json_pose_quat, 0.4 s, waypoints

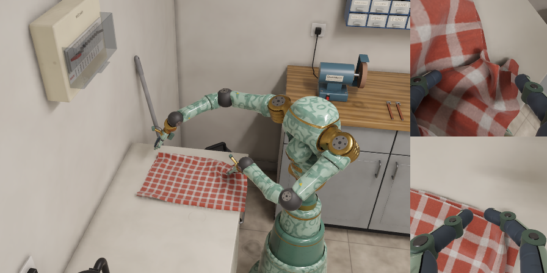R 460 -512 982, 49 -26 -83, -47 -88 0, 8, tips 0 -10 96, 0 9 97. L 216 -241 920, -22 -70 -68, -95 0 31, 56, tips 0 34 97, 0 -33 97. Camera 1179 923 2169, -46 -67 -58, -82 57 -1
{"right": {"position": [0.460, -0.512, 0.982], "rotation": [0.071, 0.928, -0.232, 0.283], "gripper": 0.008, "thumb": [0.000, -0.010, 0.096], "index": [0.000, 0.009, 0.097]}, "left": {"position": [0.216, -0.241, 0.920], "rotation": [0.365, 0.688, -0.607, 0.160], "gripper": 0.056, "thumb": [0.000, 0.034, 0.097], "index": [0.000, -0.033, 0.097]}}

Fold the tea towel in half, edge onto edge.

{"right": {"position": [0.460, -0.511, 0.982], "gripper": 0.007, "thumb": [0.000, -0.009, 0.097]}, "left": {"position": [0.196, -0.243, 0.918], "rotation": [0.364, 0.689, -0.606, 0.158], "gripper": 0.063, "index": [0.000, -0.040, 0.096]}}
